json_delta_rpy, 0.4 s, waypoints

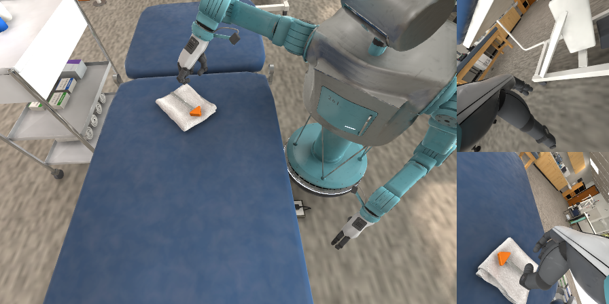R 519 -403 910, -6 -18 -98, 99 -10 -4, 18, tips 17 24 107, 17 70 108, 6 43 74. L 429 260 445, -1 0 -100, -100 0 1, 96, tips 15 12 123, 21 -106 124, 4 -106 125. Camera 860 104 1402, -36 -39 -85, -68 73 -5

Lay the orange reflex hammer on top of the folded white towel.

{"done": true}
